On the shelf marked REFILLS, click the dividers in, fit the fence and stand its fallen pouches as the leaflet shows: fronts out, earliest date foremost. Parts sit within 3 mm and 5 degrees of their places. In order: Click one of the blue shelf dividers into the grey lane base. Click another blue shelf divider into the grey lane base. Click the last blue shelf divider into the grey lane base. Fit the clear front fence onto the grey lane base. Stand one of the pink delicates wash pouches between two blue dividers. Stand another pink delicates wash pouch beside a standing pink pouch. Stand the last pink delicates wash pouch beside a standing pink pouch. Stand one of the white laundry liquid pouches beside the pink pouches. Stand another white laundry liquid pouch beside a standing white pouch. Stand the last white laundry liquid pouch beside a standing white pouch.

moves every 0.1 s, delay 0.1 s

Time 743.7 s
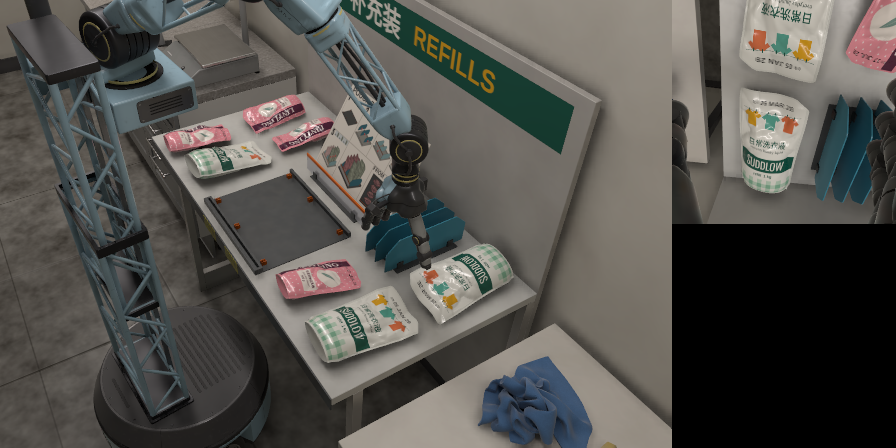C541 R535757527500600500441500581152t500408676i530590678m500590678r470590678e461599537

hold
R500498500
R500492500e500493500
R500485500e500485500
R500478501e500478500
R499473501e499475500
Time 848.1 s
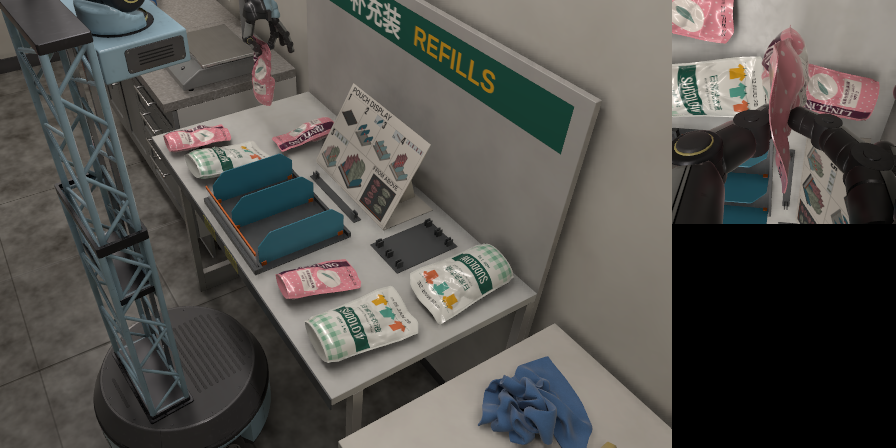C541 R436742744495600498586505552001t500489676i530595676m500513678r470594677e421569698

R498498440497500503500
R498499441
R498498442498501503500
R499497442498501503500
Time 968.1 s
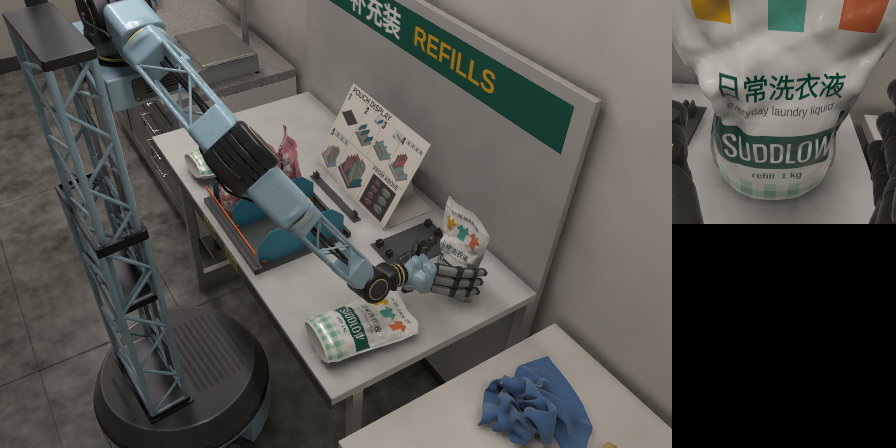C541 R575798549584523550552497414152t500407676i530591678m500591678r470591678e450687509

hold
R499499502
hold
R500499502
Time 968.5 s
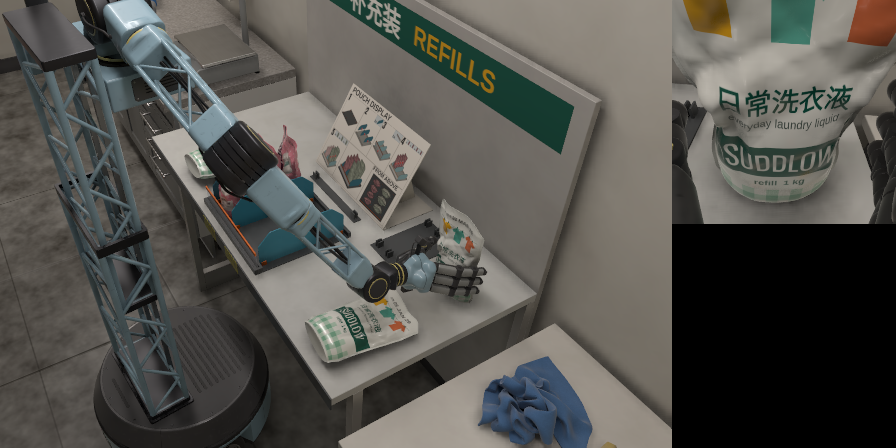C541 R575798549584523550552497414152t500407676i530591678m500591678r470591678e450687509

R498499501
R495499498
R491498495
R488496492
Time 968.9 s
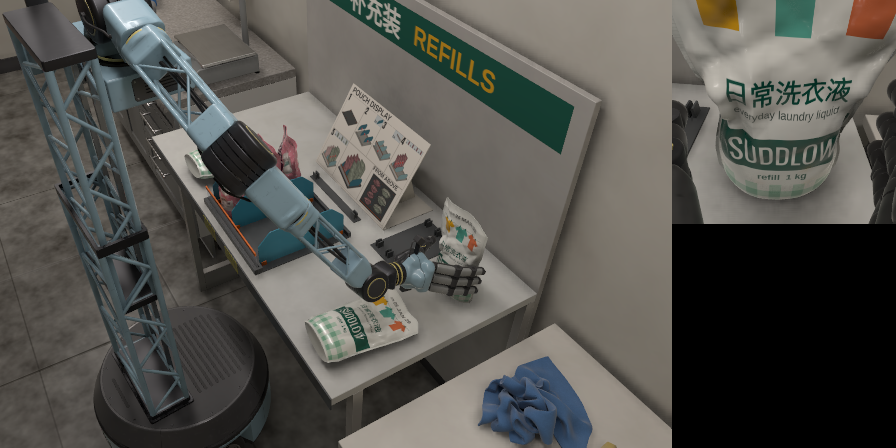C541 R574797549584524549552497414152t500407676i530591678m500591678r470591678e449687508

R484492490
R479488488
R477484487500500500500
R479483487
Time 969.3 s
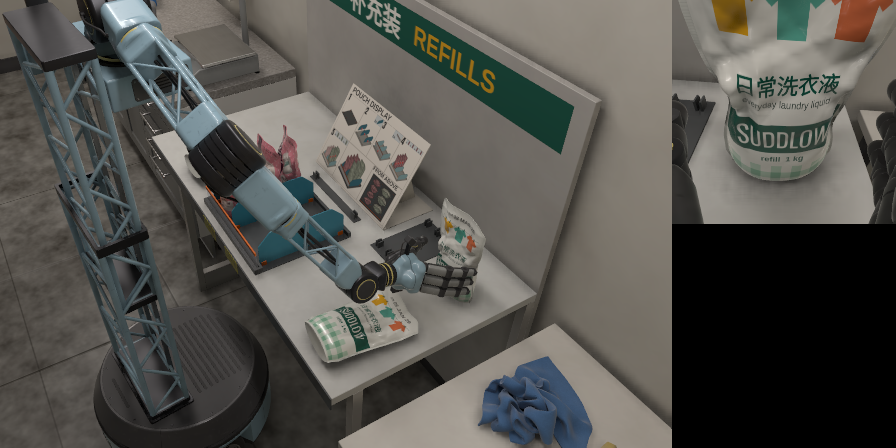C541 R566794545584524549551496414152t500407676i530591678m500591678r470591678e444683503

R483486490
R489490493
R494494496
hold
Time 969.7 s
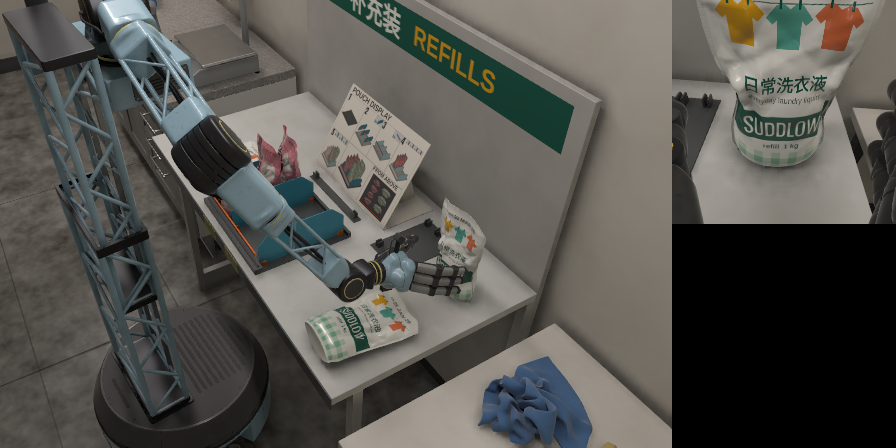C541 R560789541584524549551496414152t500407676i530591678m500591678r470591678e438676497

hold
R500500500
hold
hold
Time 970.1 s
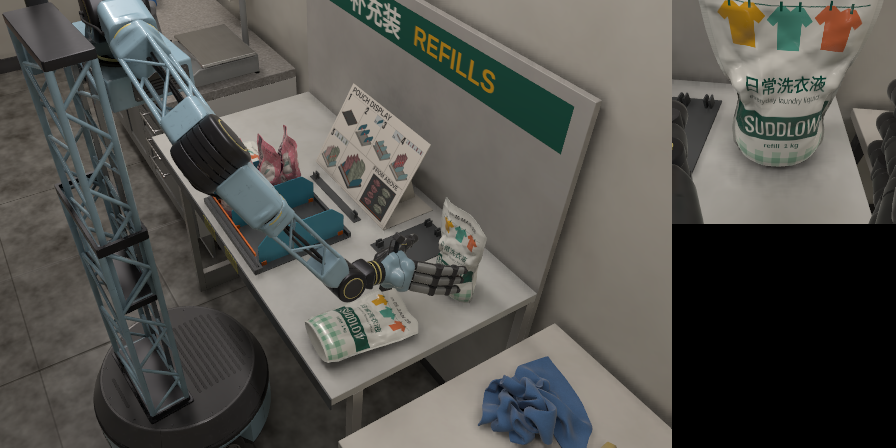C541 R560788541584524549551496414152t500407676i530591678m500591678r470591678e438676496

hold
R500497500e503495501
R500491500e503489501
R500482500e502481500
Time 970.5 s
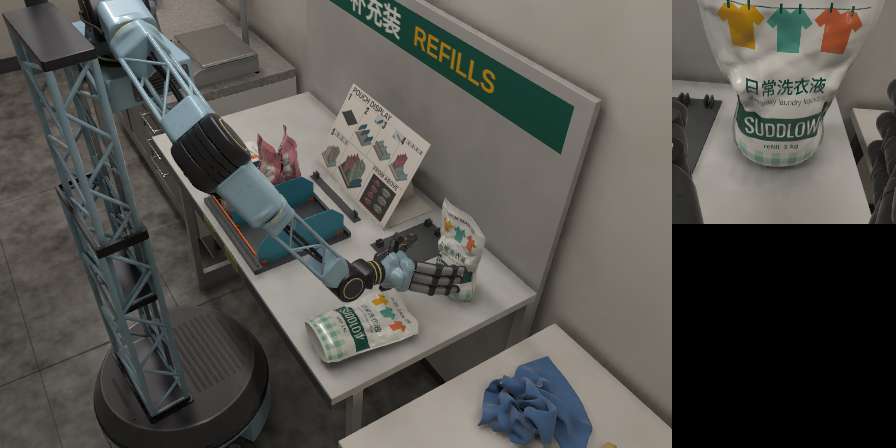C541 R560787541584524549551496414152t500407676i530591678m500591678r470591678e438675497

R500474501e499476498
R499473501e499474498
R499477501e500477499
R500482500e500482501
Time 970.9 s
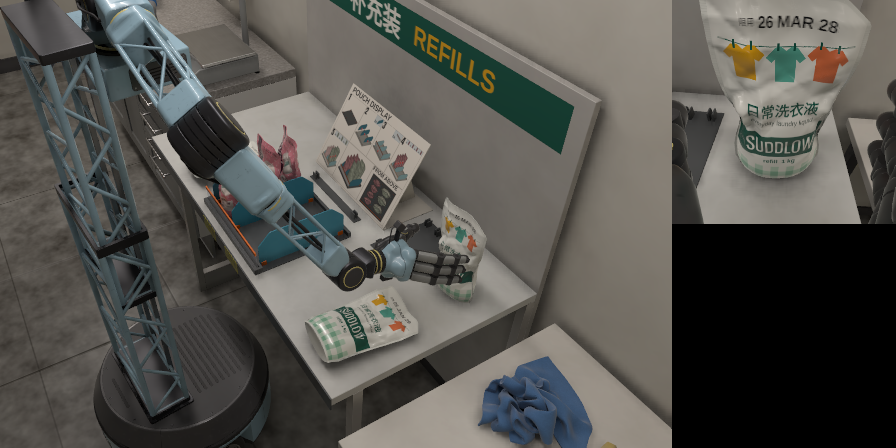C541 R560778541584524549551496414152t500407676i530591678m500591678r470591678e438666496

R501482500e500482501
R500484500e501484502
Re501491502
hold
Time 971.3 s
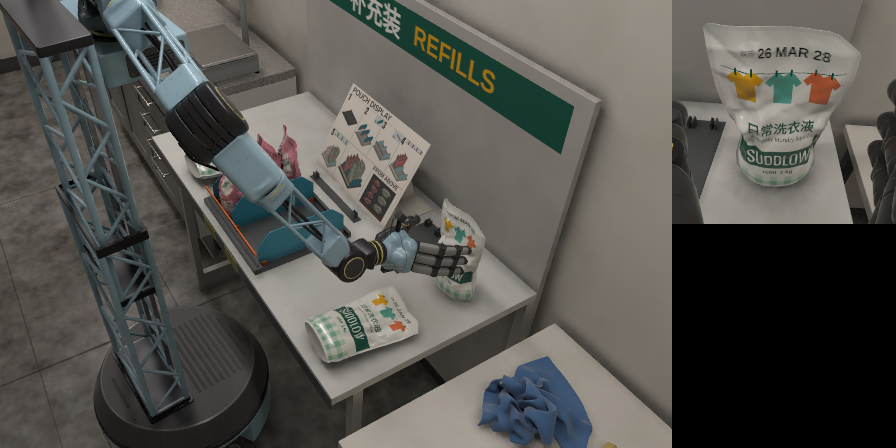C541 R560771541584524549551496414152t500407676i530591678m500591678r470591678e438658496

hold
hold
hold
R500499500
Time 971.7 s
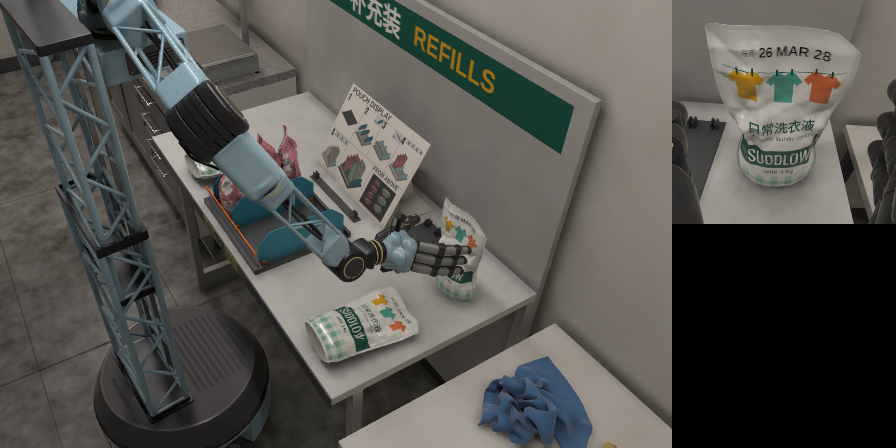C541 R560771541584524549551496414152t500407676i530591678m500591678r470591678e439658497

Ri500502499r500502499
Ri500511495r500510495
Ri500521489r500520490
Ri500521488r500522487
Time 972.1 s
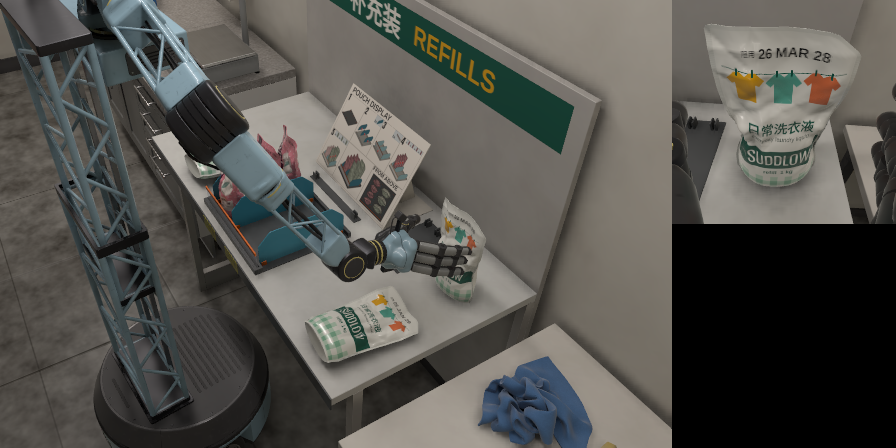C541 R560771541584524549551496414152t500407676i530597675m500591678r470597675e439658497

Ri500516489r500523484
Ri500514489
Ri500511491
hold
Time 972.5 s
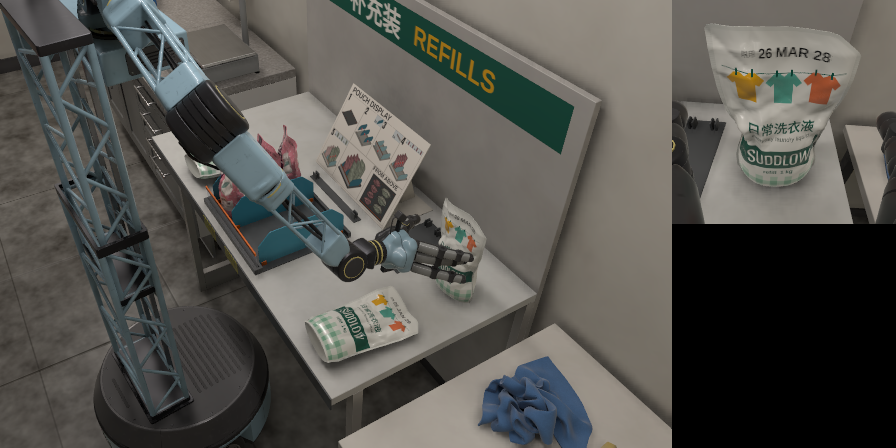C541 R560771541584524549551496414152t500407676i530620661m500591678r470623659e439658497

hold
R500498500499498500500t500504500m500496500
R501495500497495501500t500507500m500493500
R502489499493489501500t500510500m500490500
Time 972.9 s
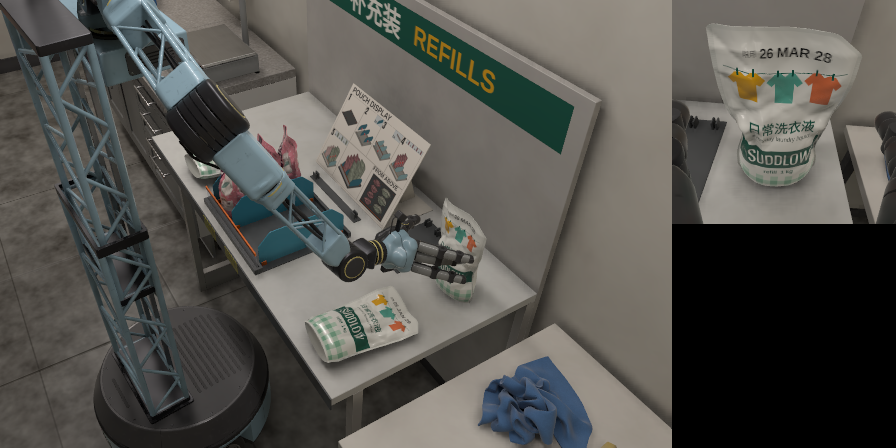C541 R560771541583524551553496415152t500410676i530624657m500588678r470624657e439658497

R503485498490485502500t500510500m500490500
R504480498487480503500t500509500m500490500
R504477499485476504500t500508499m500490500
R505475499483473504500t500507499m500490500
